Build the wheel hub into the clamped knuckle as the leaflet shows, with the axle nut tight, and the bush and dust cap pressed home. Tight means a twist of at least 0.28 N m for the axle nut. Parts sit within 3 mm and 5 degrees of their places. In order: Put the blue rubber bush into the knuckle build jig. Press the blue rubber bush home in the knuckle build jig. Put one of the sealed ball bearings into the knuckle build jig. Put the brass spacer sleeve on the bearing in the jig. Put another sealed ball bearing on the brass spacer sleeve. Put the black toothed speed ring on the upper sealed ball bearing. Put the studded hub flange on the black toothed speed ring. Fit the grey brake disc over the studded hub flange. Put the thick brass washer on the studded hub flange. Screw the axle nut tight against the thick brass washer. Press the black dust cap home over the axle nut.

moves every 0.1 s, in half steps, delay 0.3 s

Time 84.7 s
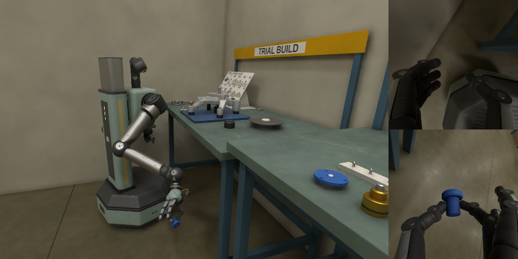C516 R481684478502566425444438444019t500480644i523578645m500517646r477578645e399617543 L401673735514598515575500434044t500532645i523470646m500470646r477470646e318634699

R500458500e500458500 L500458500e500458500
R500456500e500458500 L500456500e500458500
R500456500e500458500 L500458500e500458500
R500456500e500458500 L500458500e500458500
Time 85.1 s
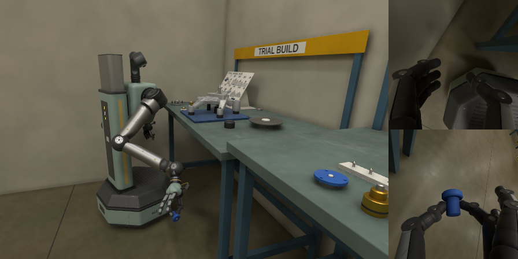C516 R481675478502566425444438444019t500480644i523578645m500517646r477578645e398608543 L401664735514598515575500434044t500532645i523470646m500470646r477470646e318625699

R500458500e500458498 L500460502e500458500
R500458500e502458498 L500460502e500460500
R500458500e502460500 L502460500e500458500
R500462500e502460500 L502462500e501460496
